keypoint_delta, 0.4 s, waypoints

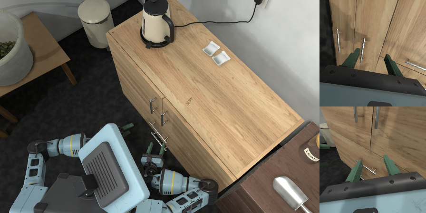R -39 1527 434, 26 26 93, 93 -32 -17, 60. L -203 1582 548, 72 42 56, 33 -91 25, 70. Camera 1767, -2 92 40, 100 2 0

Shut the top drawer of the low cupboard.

done
